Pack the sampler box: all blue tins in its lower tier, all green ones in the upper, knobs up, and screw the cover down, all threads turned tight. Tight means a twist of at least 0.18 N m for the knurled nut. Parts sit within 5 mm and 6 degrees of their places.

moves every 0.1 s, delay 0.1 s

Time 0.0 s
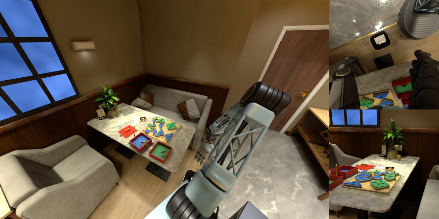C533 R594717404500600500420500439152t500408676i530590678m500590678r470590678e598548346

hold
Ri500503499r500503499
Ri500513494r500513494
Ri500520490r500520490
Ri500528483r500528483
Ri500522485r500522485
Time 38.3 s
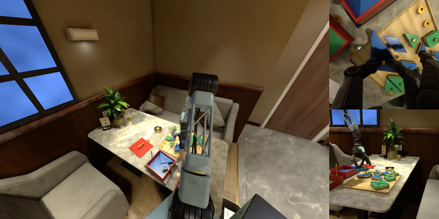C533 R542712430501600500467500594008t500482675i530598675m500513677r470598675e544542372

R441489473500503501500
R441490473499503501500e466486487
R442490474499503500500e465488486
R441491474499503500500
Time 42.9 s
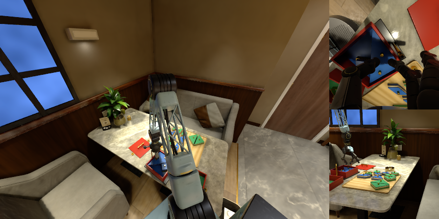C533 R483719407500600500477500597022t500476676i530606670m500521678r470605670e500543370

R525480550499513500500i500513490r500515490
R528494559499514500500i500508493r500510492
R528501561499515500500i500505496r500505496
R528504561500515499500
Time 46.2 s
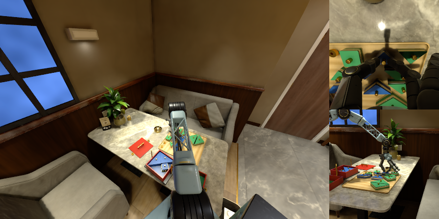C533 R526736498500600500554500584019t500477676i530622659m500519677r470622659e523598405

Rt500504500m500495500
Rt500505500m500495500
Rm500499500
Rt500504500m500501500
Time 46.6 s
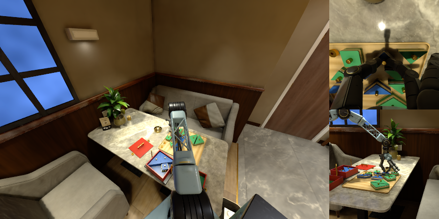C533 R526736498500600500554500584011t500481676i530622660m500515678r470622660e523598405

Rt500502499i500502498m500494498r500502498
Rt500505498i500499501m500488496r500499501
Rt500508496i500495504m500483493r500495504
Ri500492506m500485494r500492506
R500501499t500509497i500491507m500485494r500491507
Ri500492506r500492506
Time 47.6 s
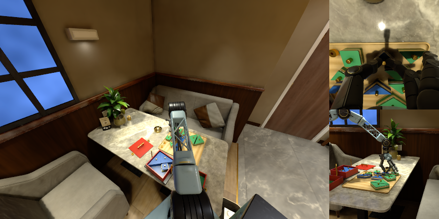C533 R526736498500600500554500584007t500483675i530608670m500514678r470608670e523598404

R500497500t500503499i500501499m500493498r500501499
R500495499i500501499r500505496
R500490500i500500499r500509494
R499479500r500509494
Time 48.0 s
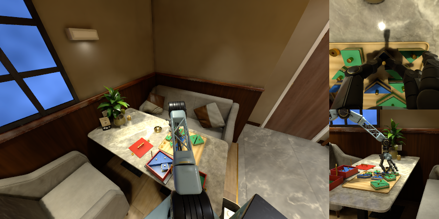C533 R526735498500600500554500584008t500482676i530607671m500514678r470604673e523597404

R499468497i500498501m500493497
R499457486i500497501
R498452474
R496457460500501500500t500504498i500498501e499441474
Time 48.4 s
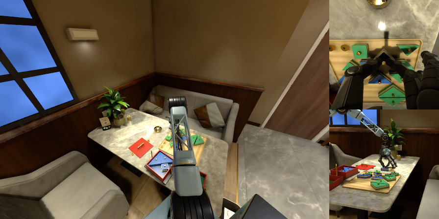C533 R526721494500600500554500584008t500482676i530603672m500514678r470609670e522587401

R494469447499502500500t500506498i500498501m500491496r500502498
R492480439499502500500t500505498i500497502m500492497r500501499
R491484436499502500500t500506498i500496503m500491497r500501499
R492487435498502500500t500507498i500495503m500489496r500502499
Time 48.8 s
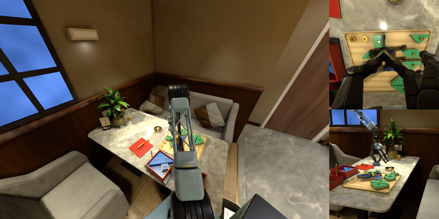C533 R523709472500600501556499583008t500482676i530600673m500514678r470606671e521562389

R494488435498502500500t500508497m500488495
R493488434498502500500t500509496m500486494r500503498
R492487433499502500500i500498501
R492488434499502500500
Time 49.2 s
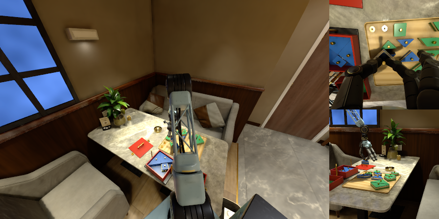C533 R521704445500600501559499581007t500483675i530596676m500514678r470607671e519545375

R493490435499502500500
R493490435498502500500i500499500
R493488435498502500500t500507497m500487495r500502499
R492492436499502500500t500508497m500486494
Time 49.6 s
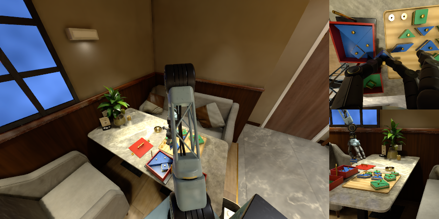C533 R518699418500600501561499579007t500483675i530595676m500514678r470606672e517531360

R492502438499503500500
R495521450m500488495
R498538467t500507498m500489496
R500543483t500506498m500491496
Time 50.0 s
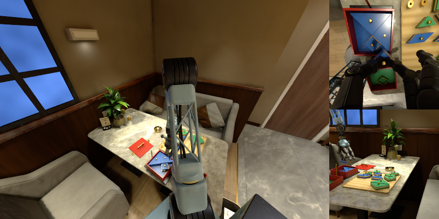C532 R516703396500600501563499577007t500483675i530594676m500513678r470608671e516525352

R499536494m500489496
R499522498t500507497m500488495
R500511500t500508497m500486495
R500505500m500488495
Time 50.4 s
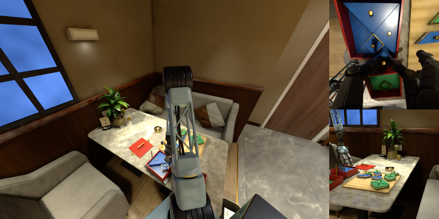C533 R516716393500600500563500577008t500483675i530594676m500514678r470608671e516534363

R500502500t500505498m500492497
R500501500t500504499i500502499m500494498r500501499
Ri500505498r500503498
Ri500506497
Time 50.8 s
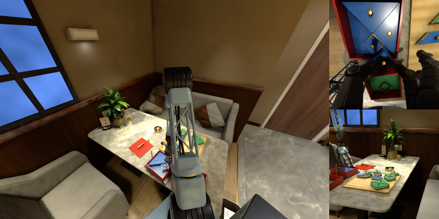C533 R516717393500600500563500577008t500482676i530595676m500514678r470608670e516535365

Rr500501499
Ri500503498r500501499
R500502500500501500500
R500506501i500502499r500499500
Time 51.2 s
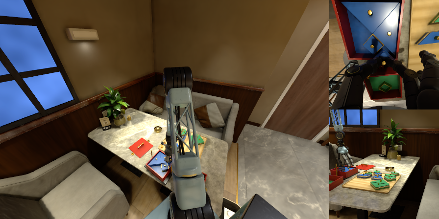C533 R516717393500600500563500577008t500482676i530601673m500514678r470610669e516535365

R500509501500501500500
R500511500r500496502
R502510500r500495503
R503508500
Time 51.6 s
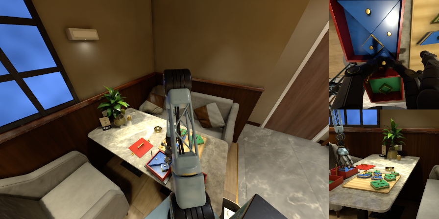C533 R516721393500600500564500577008t500482676i530602672m500514678r470607670e516538368

R502506500
R501504500
hold
hold
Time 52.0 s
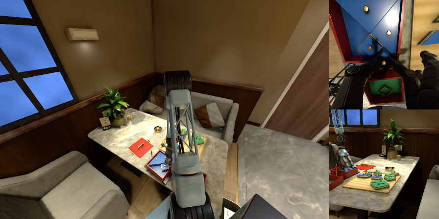C533 R516723393500600500564500577008t500482676i530602672m500514678r470604672e517540371

R500500500
hold
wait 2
R499504500501500499500
R499509500
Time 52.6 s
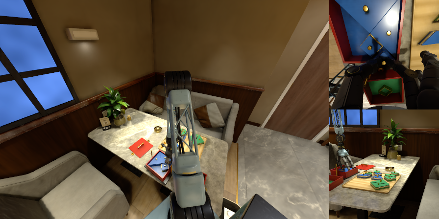C533 R516724393500600500564500577008t500482676i530602672m500514678r470604672e517541371

R499512500
R501512500
R501512500
R500513500
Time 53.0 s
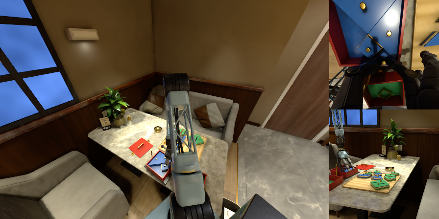C533 R516728393501600500564499577008t500482676i530602672m500514678r470604672e515544374

R500512500
R500510500
R500506499
R500503499
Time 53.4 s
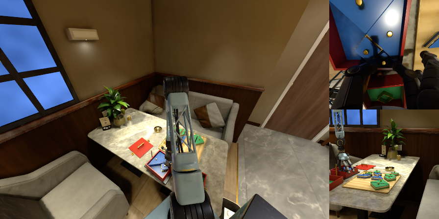C533 R516733393501600500564499577008t500483676i530602672m500514678r470604672e516549378

Rm500493497r500498501
Ri500499501m500491496r500497501
Rt500505498i500496502m500490496r500496502
Rt500506497i500495503m500489495r500495502
Rt500505498i500496502m500491496
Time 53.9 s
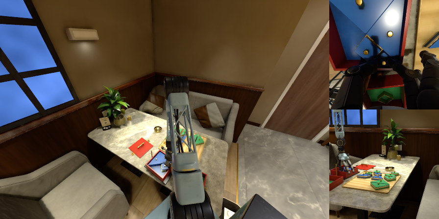C533 R516733393501600500564499577008t500483675i530600674m500514678r470600674e516549379

Rt500502500i500501499m500497499r500501500
Rt500499500i500504498m500501500r500503499
R500501500
Rt500498500m500501500
R500500500m500501500
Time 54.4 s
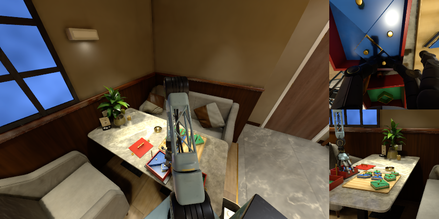C533 R516733393501600500564499577010t500482675i530602673m500515678r470601674e516549379

Rt500496501m500503500
R500497499t500495501m500504500
R500493499m500502500
R500482501500499500500t500498500i500507496m500502500r500508495
R502471504499497501500t500499500i500514491m500502500r500516490
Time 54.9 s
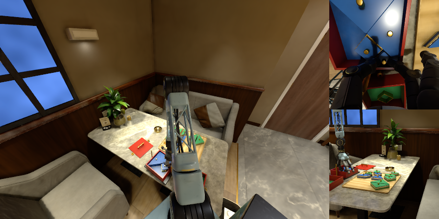C533 R516732393501600501564499577017t500478676i530602673m500519678r470601674e516548377

R507461515499490501500t500497500i500516489m500504500r500516489
R514458529500482500500i500514490r500514490
R521468546500473500500t500498500i500509492r500510492e525486486
R527482558499465500500i500506495e537501502
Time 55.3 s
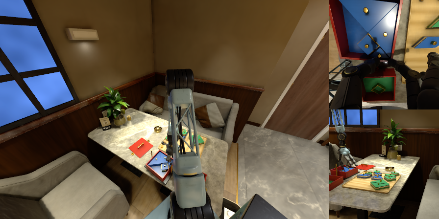C532 R519717399500600500553500585023t500476676i530619662m500522678r470617663e519537367

R532492564499461500500m500501500r500504497e542513513
R532494564500461500500i500505496e543517516
R531495561501461500500r500501499e543520516
R532497560501461500500i500502498e543523516
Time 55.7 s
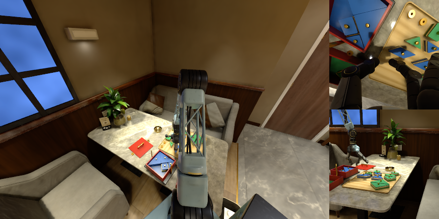C533 R529712420500600499510501600025t500475676i530622659m500523678r470624657e535540370

R531498561500461500500e543527516
R530497561501461500500
R529497561501461500500
R528500559501463500500
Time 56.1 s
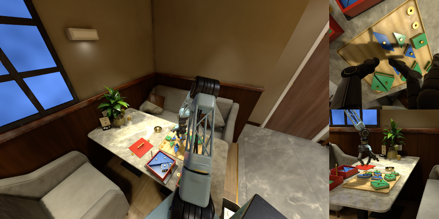C533 R543710449500600499448501586025t500475676i530625657m500523678r470624657e553551377

R524514550501468500500
R519530538501476500500
R511536522501486500500
R504533510501494500500
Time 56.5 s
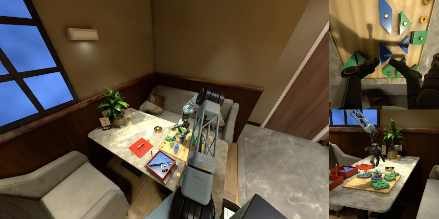C533 R553716470500600499415501553025t500475676i530625657m500523678r470625657e565568386

R500522502
R499512500
R499504500
R499502500501500500500
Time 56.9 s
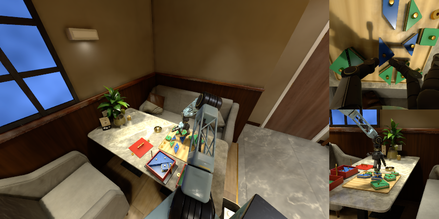C533 R554725472500600499413500549025t500475676i530625657m500523678r470625657e566576390

R500501500
hold
hold
hold
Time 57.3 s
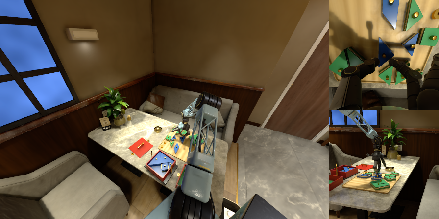C533 R554726473500600500413500548025t500475676i530625657m500523678r470625657e566577390

hold
R500501500
Re501499502
Re501497504
Re501495505
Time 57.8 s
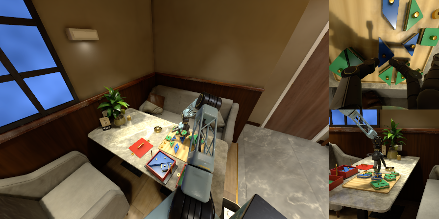C533 R554728473500600500413500549025t500475676i530625657m500523678r470625657e566578390

Re500495506
Re500494506
Re500494506
Re500494505
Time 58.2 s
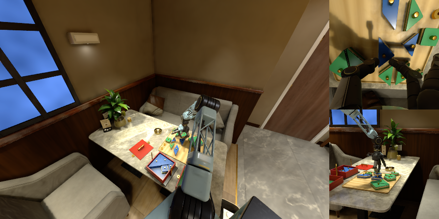C533 R554734472500600500413500549025t500475676i530625657m500523678r470625657e566582392

Re499495505
R499499500e499495503
R499498500
hold
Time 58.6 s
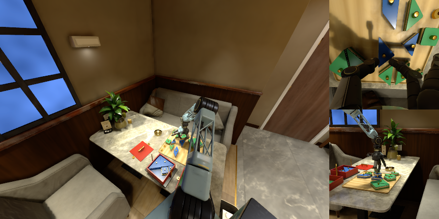C533 R554741473500600500413500549025t500475676i530625657m500523678r470625657e566587394

hold
hold
R500505499t500501500m500499500
R501510499m500498500
R501517499500501500500t500504499i500497503m500493498r500497502
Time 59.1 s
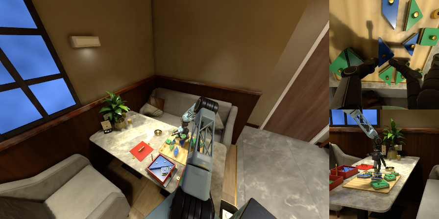C533 R554742473500600500413500549025t500475676i530625657m500523678r470625657e566587395

R500519499t500501500i500499500m500499500r500501500
R500517499t500504499i500498502m500495499r500499501
R500513499t500501500i500501499m500501501r500502499
R501509500i500503497m500499500
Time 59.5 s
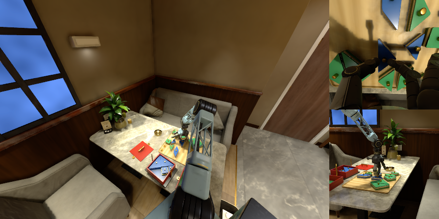C533 R554749472500600500413500549019t500477675i530622660m500519677r470624657e566593396

R500506500t500503499i500501499m500495498r500497502
R500503500t500502500i500502498m500498500r500499500
Rt500504501m500497501r500501499
Rt500503501m500504502
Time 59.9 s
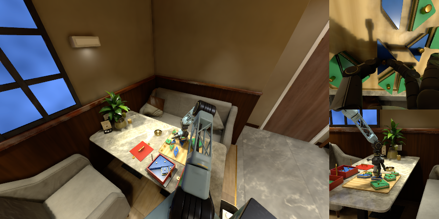C533 R555752472500600500413500549013t500480675i530621660m500516676r470622659e565595397

Rt500504500m500504501
Rt500501500m500500501
Rt500503499i500502498m500494499r500497503
Rt500506497i500498502m500488496r500493506
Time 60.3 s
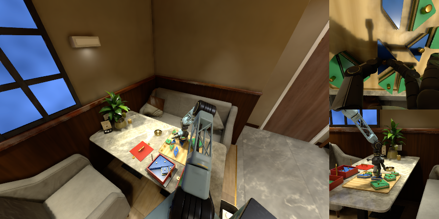C533 R555751472500600500413500549011t500482676i530621660m500517677r470625657e566595397

Rt500509496i500494505m500486494r500493506
Ri500492506m500487495r500492506
R500501500i500491506r500492506
Ri500493505r500492506
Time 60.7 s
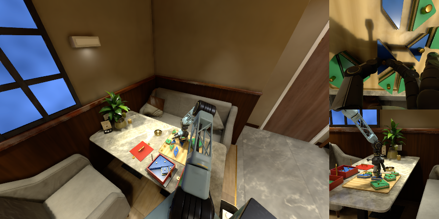C533 R555751472500600500413500549009t500482676i530614666m500515677r470616664e565595397

R500500500i500492505r500492505
R500499500i500492505r500492505
R499498500r500492505
R499497500i500495503r500492505
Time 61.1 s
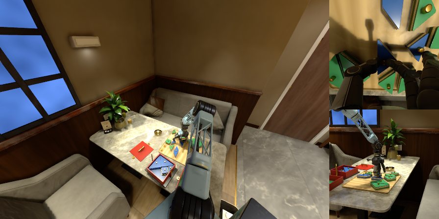C533 R555751472500600500413500549009t500482676i530605672m500514677r470607670e565595397

R499497500
R500495500
R501490500
R500479499t500506498i500498501m500493498r500498501
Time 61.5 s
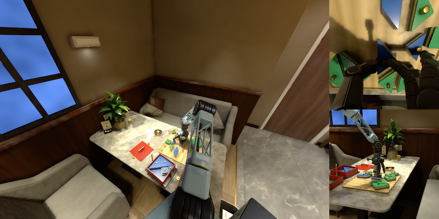C533 R554750472500600500413500549009t500482676i530601674m500514677r470600674e565594397

R499467497500498500500t500504499i500499500m500497500r500499500
R493455490500493500500t500505498i500500499m500495499r500500499
R487450480500486500500t500506498i500499500m500492498r500500499
R478457465500477500500i500497501m500490496r500497501
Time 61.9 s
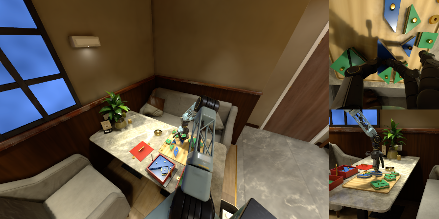C533 R553735469500600501410500543010t500482676i530600674m500515678r470599675e565583393

R472470452499469500500t500507497i500495502m500489495e504458476
R468481445499465500500t500508497m500488495r500497502e503464478
R467485443499463500500t500509496m500488495r500498501e500468480
R466487442499463500500e497470480
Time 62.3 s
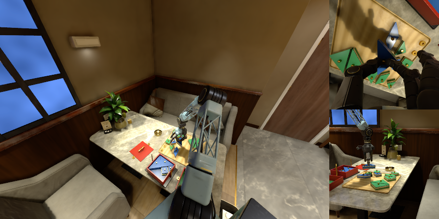C533 R542724450500600501400500501008t500482676i530596676m500514677r470596676e566565383

R466486441499463500500m500487495e496472480
R466487442499463500500t500509497
R466487443499462500500
R466488443498462500500
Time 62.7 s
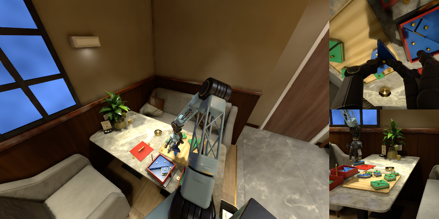C533 R528718426500600502414501449008t500483675i530595676m500514677r470595676e563552375

R466489443499463500500
R466490442499463500500
R464489442499463500500e485482487
R464488442499463500500
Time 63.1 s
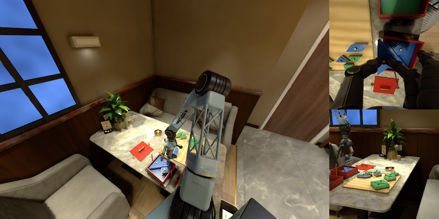C533 R515714402500600501452501412008t500483675i530595676m500514677r470595676e556542368

R466488444499464500500
R470490451499468500500
R474494459498474500500
R482504471498482501500
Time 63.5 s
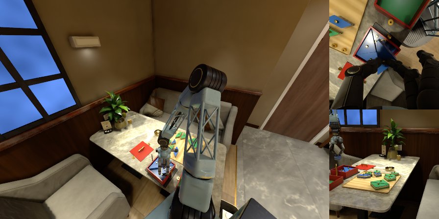C532 R502709380501600501499501400008t500483675i530595676m500514677r470595676e547535363

R489515482499489501500e487510514
R495530492e484522528
R499542497500498500500e485534538
R500544500e492540540
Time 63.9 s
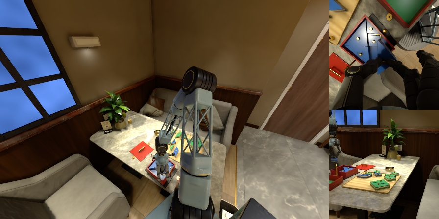C532 R498717374500600500514500401008t500483675i530595676m500514677r470595676e540538368

R500538500500500500500e502540535
R500526500
R500514500
R500505500
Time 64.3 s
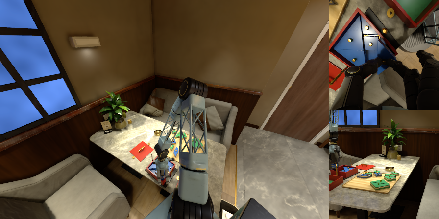C533 R498732373500600500514500401008t500483675i530595676m500514677r470595676e539554382

R500502499
Rt500506498i500499501m500491497r500499500
Rt500503499i500501500m500495498r500501499
Ri500504498r500504498
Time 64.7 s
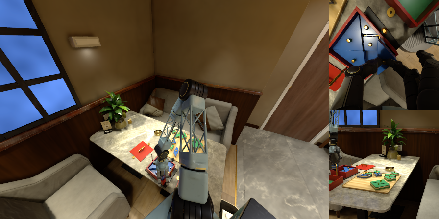C533 R498733373500600500514500401008t500483676i530595676m500514678r470594676e540556384

Ri500505497r500506497
Ri500505497r500506498
R501502501
R502505502
